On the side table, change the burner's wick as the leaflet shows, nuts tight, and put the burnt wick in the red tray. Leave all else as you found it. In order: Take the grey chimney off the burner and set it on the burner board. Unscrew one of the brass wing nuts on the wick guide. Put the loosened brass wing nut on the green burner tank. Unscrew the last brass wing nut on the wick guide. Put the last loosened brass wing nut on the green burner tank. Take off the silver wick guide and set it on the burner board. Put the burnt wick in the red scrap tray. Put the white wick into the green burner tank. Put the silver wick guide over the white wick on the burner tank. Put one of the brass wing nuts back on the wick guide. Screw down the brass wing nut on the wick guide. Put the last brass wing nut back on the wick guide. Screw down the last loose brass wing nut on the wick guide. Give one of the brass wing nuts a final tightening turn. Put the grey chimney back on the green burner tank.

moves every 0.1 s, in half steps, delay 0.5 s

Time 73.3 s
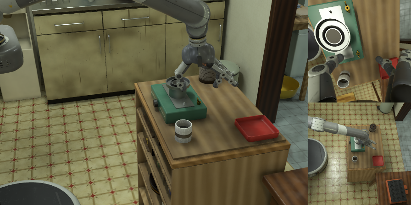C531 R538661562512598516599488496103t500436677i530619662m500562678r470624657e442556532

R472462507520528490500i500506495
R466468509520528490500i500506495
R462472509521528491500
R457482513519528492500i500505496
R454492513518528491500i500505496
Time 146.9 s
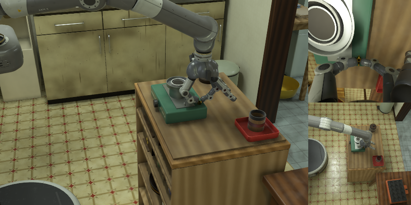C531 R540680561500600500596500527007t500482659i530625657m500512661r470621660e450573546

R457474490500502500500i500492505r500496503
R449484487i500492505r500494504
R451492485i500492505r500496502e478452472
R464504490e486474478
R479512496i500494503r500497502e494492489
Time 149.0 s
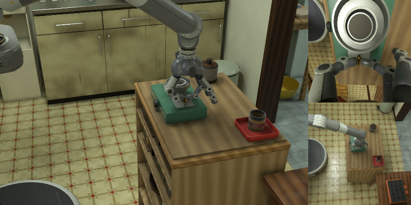C531 R526676557500600500597500525007t500482658i530600674m500512660r470600674e443556538

R500500500t500495500m500505500
Rt500493500i500512493m500510500r500512493
Rt500496500i500516490r500516490
Ri500516489r500519487
Ri500514490
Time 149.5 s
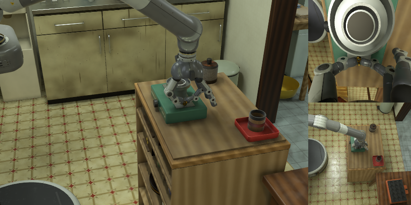C531 R526679557500600500597500525010t500480658i530600674m500513660r470600674e444557538

Ri500510492r500509493
hold
R500496500i500502498r500503497
R500482500i500504496r500503497
R500466500500498500500t500496500m500504500r500504496
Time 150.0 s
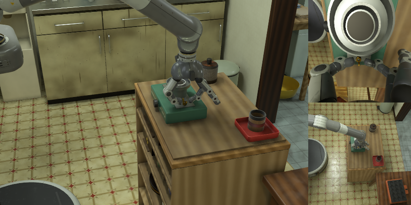C531 R526679557500600500597500525026t500474658i530616664m500523660r470618663e444557538

R502462503506490501500t500488501m500512502
R505466509514480502500t500485508m500520514
R511472514518476501500t500479518m500517516
R515476519520474502500t500484516
R516484523520474502500m500506506
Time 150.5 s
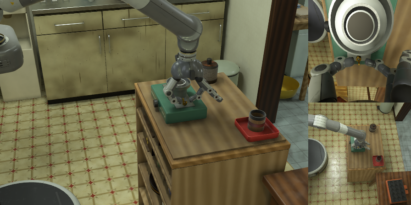C531 R526676557501600500597500525026t500474658i530621660m500524660r470621660e443555538

R517490522520474502500
R512498516516478501500t500499500
R509504511511486501500t500501499
R503504508506494501500
hold
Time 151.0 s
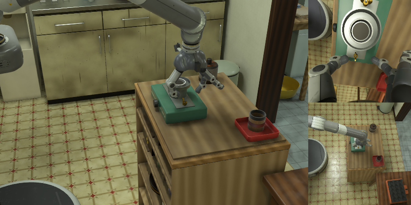C531 R528668560499599512591496542068t500453673i530621660m500545675r470621660e442556533

hold
R499500498500500500500
hold
hold
R499512498
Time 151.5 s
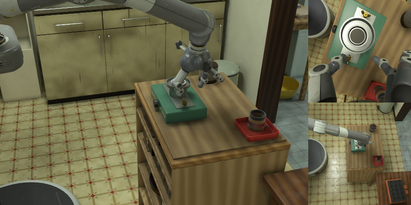C531 R531668565494597523582492556076t500449676i530621660m500548678r470622660e445564532

R499522496501500502500
R499524496
R500520500
R498514501
R500508503
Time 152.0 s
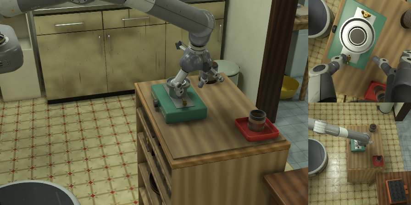C531 R531669564494597523582491556076t500449676i530621660m500548678r470622660e445564531

R505502509
R509500518
R513500520
R516500518
R523500513t500502500
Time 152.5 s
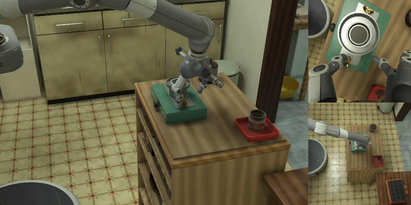C531 R531673564494597524583492556076t500449676i530621660m500548678r470622660e446567531

R525500509t500503499
R517500502
R504498499t500504499
R498482497t500503500
R498466491
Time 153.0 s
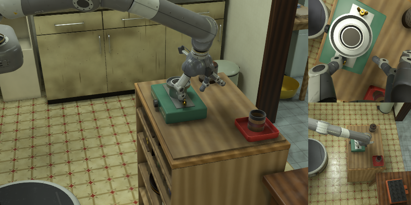C531 R535674568493597524583492556077t500448676i530621660m500548678r470622660e448572536

R501470459
R504490431t500499500
R505512445
R501528482t500498500
R498528504e504522495
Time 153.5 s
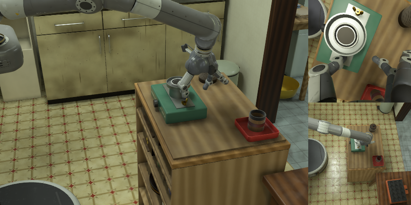C531 R536670568494597524583492556074t500451675i530621660m500548678r470622660e448571537

R498518504
R490508500
R478502504
R475498510
R477498516
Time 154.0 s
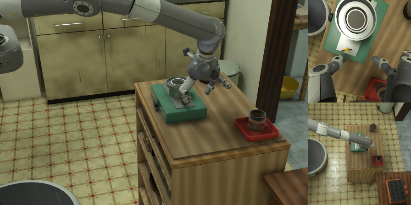C531 R537673559493597524582492556075t500450676i530621660m500548678r470622660e448575533

R482500522
R488500527
R497500528
R505500526t500500501
R513500523t500501501
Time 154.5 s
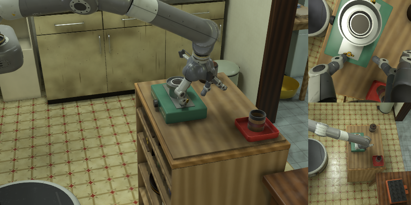C531 R533674559494597523582492556075t500450676i530621660m500548678r470622660e446571530

R519500521
R523500513t500504500
R525500506
R518500501t500505500
R507498499
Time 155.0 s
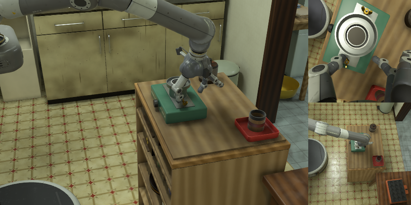C531 R532674567494597524583492556078t500447676i530621660m500548678r470622660e447569533

R500482500t500504499
R497466492
R499470460t500501499
R504490431t500498500
R505514445
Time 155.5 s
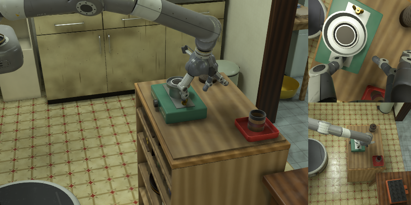C531 R537674569493597524583492556076t500449676i530621660m500548678r470622660e449574537

R501528482
R498528501
R498516501
R488506501
R478502504
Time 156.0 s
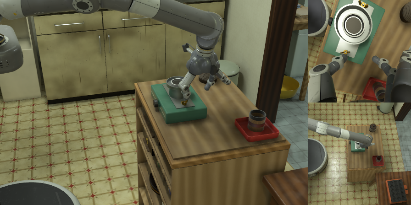C531 R537669559494597523583491556074t500451676i530621660m500548678r470622660e447571534

R476500511
R477500516
R482500522t500499500
R487500525
R497500528
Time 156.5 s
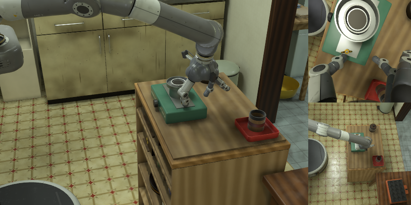C531 R535674559494597524583492556075t500450676i530621660m500548678r470622660e448574533

R507498528e505508509
R514500525
R518500519
R523502513t500503500
R525500506
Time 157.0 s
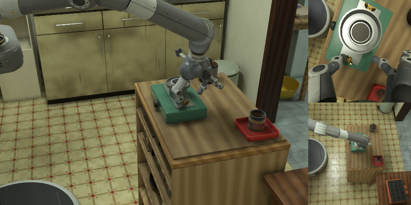C531 R531674564494597523582492556077t500448676i530621660m500548678r470622660e446568532

R517500502
R507496499t500504500
R500480500
R497468492
R501472459
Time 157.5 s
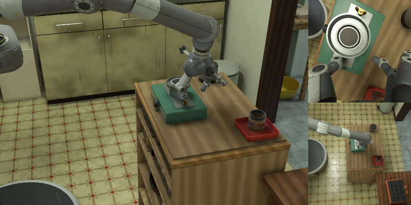C531 R535674569493597524583492556077t500448676i530621660m500548678r470622660e448572535

R504490431t500499500
R505512445
R501528482
R498528501
R498516501
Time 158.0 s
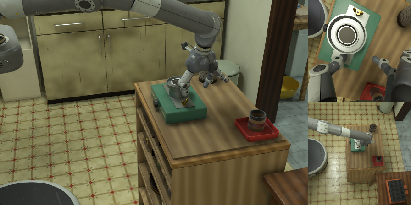C531 R536669567494597523582492556074t500451676i530621660m500548678r470622660e448571537

R489506499
R478502504
R474500512
R475500517
R482500522t500499500
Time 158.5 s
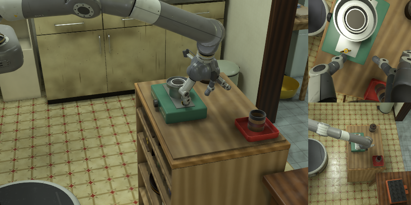C531 R537674558494597524583492556075t500450676i530621660m500548678r470622660e448575533

R490500526
R497500528
R505498526
R513498523
R519500521
